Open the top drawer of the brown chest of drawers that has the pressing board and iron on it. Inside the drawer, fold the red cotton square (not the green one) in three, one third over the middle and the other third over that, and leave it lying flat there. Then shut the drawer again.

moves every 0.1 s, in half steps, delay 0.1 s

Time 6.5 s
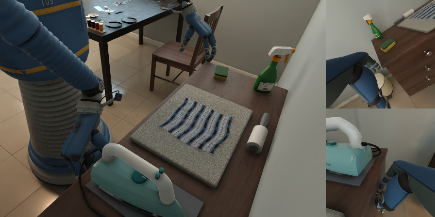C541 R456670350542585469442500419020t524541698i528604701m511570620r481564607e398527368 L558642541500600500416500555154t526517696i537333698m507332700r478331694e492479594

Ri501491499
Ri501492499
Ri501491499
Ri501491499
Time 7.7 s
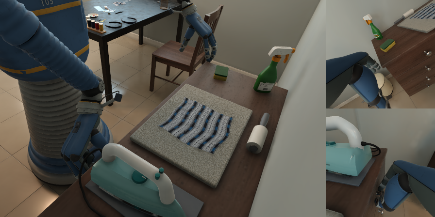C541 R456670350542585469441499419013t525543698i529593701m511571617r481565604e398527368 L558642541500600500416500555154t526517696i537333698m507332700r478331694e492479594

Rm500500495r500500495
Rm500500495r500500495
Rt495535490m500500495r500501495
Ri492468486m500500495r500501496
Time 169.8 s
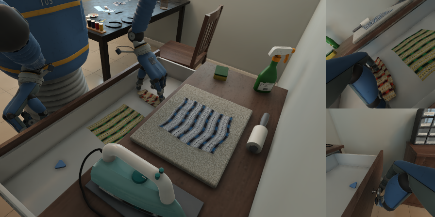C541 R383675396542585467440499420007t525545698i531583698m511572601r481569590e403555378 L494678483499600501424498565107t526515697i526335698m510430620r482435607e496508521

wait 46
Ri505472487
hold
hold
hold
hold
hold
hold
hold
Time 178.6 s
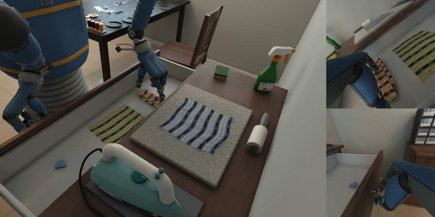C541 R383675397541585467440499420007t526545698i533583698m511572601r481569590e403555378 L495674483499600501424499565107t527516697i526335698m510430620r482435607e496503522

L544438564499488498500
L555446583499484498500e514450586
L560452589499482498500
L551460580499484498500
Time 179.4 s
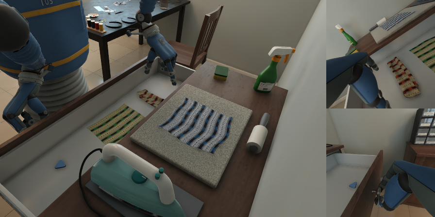C541 R383675397542585467440499420007t526545698i533583698m511572601r481569590e403555378 L507660500500600499417500556107t527516697i526335698m510430620r482435607e497489542

hold
hold
hold
hold
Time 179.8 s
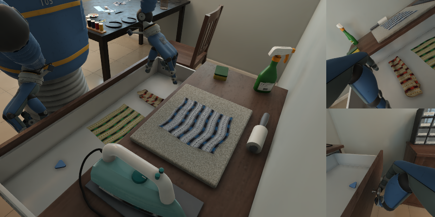C541 R383675397542585467440499420007t526545698i533583698m511572601r481569590e403555378 L508659501499600500417500555107t527516697i526335698m510430620r482435607e497488543

hold
hold
hold
Rt505529492
hold
hold
hold
hold
hold
hold
hold
hold
hold
hold
hold
hold
hold
hold
hold
hold
hold
hold
hold
hold
hold
hold
hold
hold
hold
hold
hold
hold
hold
hold
hold
hold
hold
hold
hold
hold
hold
hold
hold
hold
hold
Rt506529492
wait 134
Rt507530492
hold
hold
hold
hold
hold
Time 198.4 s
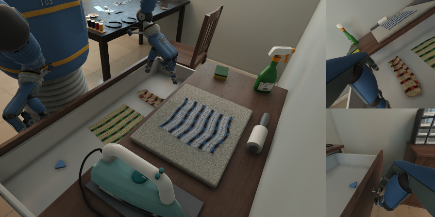C541 R383675397542585467440499420007t527545698i533583698m511572601r481569590e403555378 L508659501500600500417500555107t527516697i526335698m510430620r482435607e497488542

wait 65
L497476503
L498454505
L499422507
R501490497 L499398512
R515490489 L498380514
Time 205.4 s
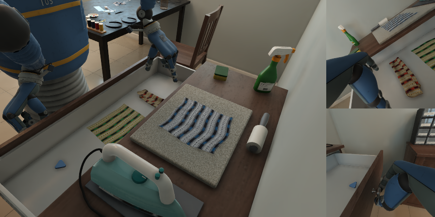C541 R383675397542585467440499420007t527545698i533583698m511572601r481569590e403555378 L508655502500600500417500555107t527516697i526335698m510430620r482435607e495483544

R534490478 L497370519
R563490459 L493374527
R594490441t504531490i503475489 L490386535
R618488425 L488410536
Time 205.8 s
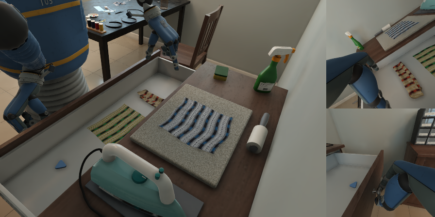C541 R385675395541585468440499420005t524546698i533583698m511572601r481569590e403553377 L508637504500600500417500555107t527516697i526335698m510430620r482435607e486465550

R628484419 L489434534
R634484414 L491458524
R636484413
R634484414
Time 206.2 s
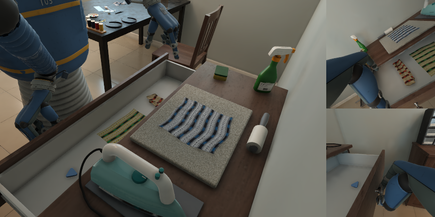C541 R401676385541585467440498420001t521550696i531582698m511572601r481569590e403542374 L506625509500600500417500555107t527516697i526335698m510430620r482435607e478454558

R634484414
R637482415
R637482415
R638482416
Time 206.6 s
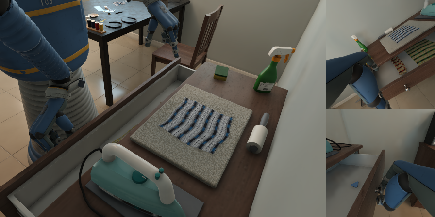C541 R419676373540585467440498420000t521551696i531583698m511572601r481569590e402534372 L506624510500600500417500555107t527516697i526335698m510430620r482435607e476453558

R638482416e495476494 Le504502494
R635482420
R626482424
R608482437
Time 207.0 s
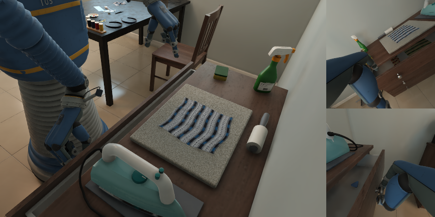C541 R437676362540586467439498421000t521552695i531583698m511572601r481569590e401530371 L506624510500600500417500555107t527516697i526335698m510430620r482435607e476453558

R589482449
R571482462
R559482469
R552482475
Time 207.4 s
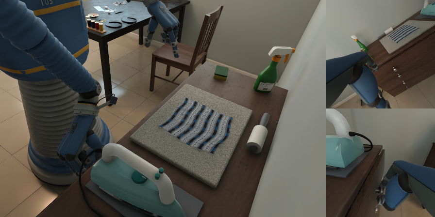C541 R450676354540586467439498421000t521552695i531583698m511572601r481569590e402530372 L506624510500600500417500555107t527516697i526335698m510430620r482435607e476453558

R548480476
R540480482
hold
hold
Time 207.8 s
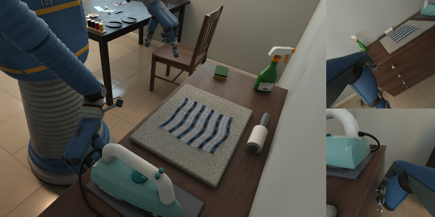C541 R456676350541585467439498420000t521552695i531584698m511572601r481569590e402531372 L506624510500600500417500555107t527516697i526335698m510430620r482435607e476453559

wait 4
L499498503
hold
hold
L499498503
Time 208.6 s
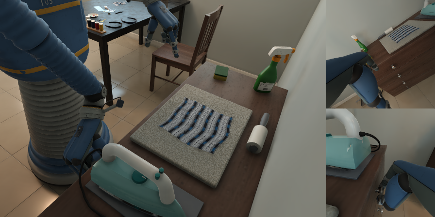C541 R456676350540585467439498420000t521552695i531584699m511572601r481569590e402531372 L506624510500600500417500555107t527516697i526335698m510430620r482435607e476453559

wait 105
R512482503t507518496i504480492r500500499
R504484509t505511498i502487495
R502484510t502504499i501495498r500500499
Rt500499500i500499500r500500501
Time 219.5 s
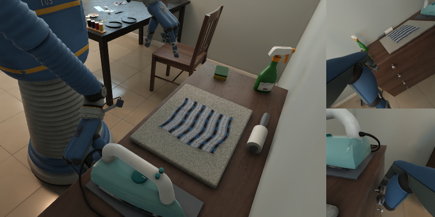C541 R456676350541585467440499420000t522553696i531585699m511572601r481569589e402531372 L506624510500600500417500555107t527516697i526335698m510430620r482435607e477453559

Rt500498499i500500499r500500501
Rt500496500i500500499
R501492506t500496500i500499498
Rt503486501i498516499m500498508r500497507 L498496501
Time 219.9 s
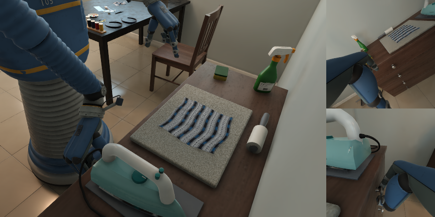C541 R456675351542585467440499420006t521550695i530591700m511572601r481569590e402530372 L506624510500600500416500555107t527516697i526335698m510430620r482435607e477453559

R500496504t504479502i497529499m500499507r500496510
Rt504482502i496532498m500499512r500496511
Rt502492502i498515500m499500507r500499509
Rt502501501i500501501m499500509
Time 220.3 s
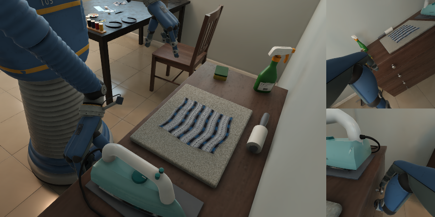C541 R456674352542585468440499420037t525531697i527618699m511570609r481565600e402529372 L506624510500600500417500555107t527516697i526335698m510430620r482435607e477453559

Rm500500506r500500504
Ri500496501m500500504
Ri500498500m500500502
R496496502t502502500
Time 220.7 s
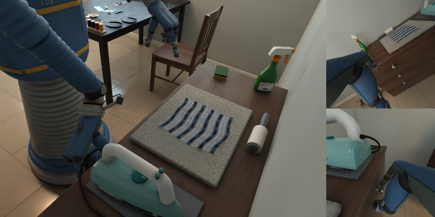C541 R456674352542585468440499420038t526531698i527619700m511570618r481565606e402529372 L506624510500600500417500555107t527516697i526335698m510430620r482435607e477453559

R484488509m500500501
R470478520
R456470529
R444464536t499499500
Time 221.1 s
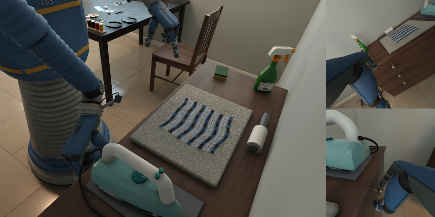C541 R454673353542585468440499420036t527533698i527619700m511570619r481565606e402528372 L506624510500600500417500555107t527516697i526335698m510430620r482435607e477453559

R431458546
R419452554
R410448562
R408448563
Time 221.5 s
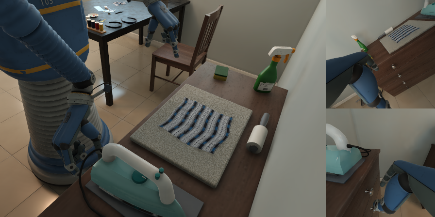C541 R444667360543585468441499420036t527532698i527619700m511570619r481565606e400523371 L506624510500600500417500555107t527516697i526335698m510430620r482435607e477453559

R419454554
R437466541e493486494
R460478524 L497498499
hold
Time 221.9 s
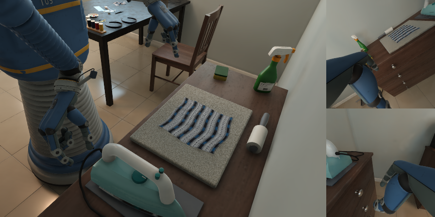C541 R433660368543584468441499419036t527532698i527619700m511570619r481565606e399518370 L506624510500600500417500555107t527516697i526335698m510430620r482435607e477453559

R489496505
hold
hold
hold
hold
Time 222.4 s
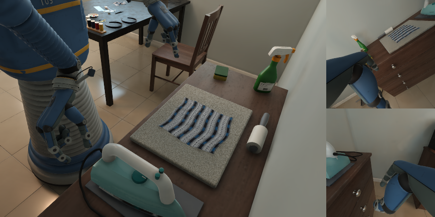C541 R431660369542585468440499420036t527532698i527619700m511570619r481565606e399518370 L506624510500600500417500555107t527516697i526335698m510430620r482435607e477453559

hold
R496496500
hold
hold
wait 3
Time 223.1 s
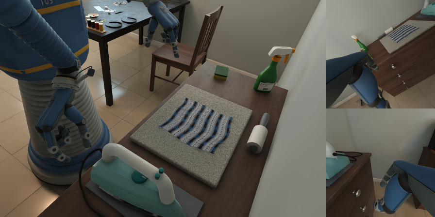C541 R431659369542585468440499420036t527532698i527619700m511570619r481565606e399517370 L506624510500600500417500555107t527516697i526335698m510430620r482435607e477453559

hold
hold
hold
hold
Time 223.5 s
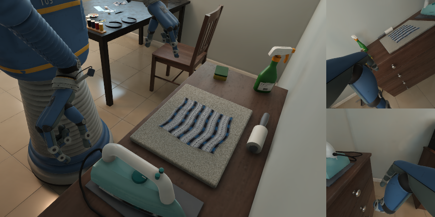C541 R431659369542585468440499420036t527532698i527619700m511570619r481565606e399517370 L506624510500600500417500555107t527516697i526335698m510430620r482435607e477453559

hold
hold
hold
hold
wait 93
done
